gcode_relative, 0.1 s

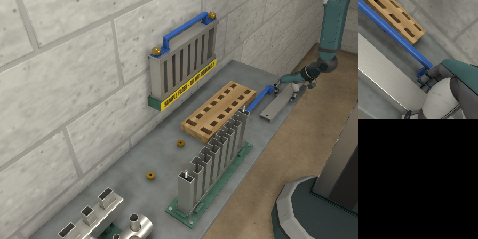R 51 -400 16, 0 0 -100, -6 -100 0, 44, tips 15 17 124, 20 76 126, 3 77 126. Base. Camera 1190 -156 844, -60 -43 -67, -58 81 0

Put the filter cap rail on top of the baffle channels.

G91 G1 X-2.2 Y0.1 Z3.9 A0.0 B0.0 C0.0 S29.6
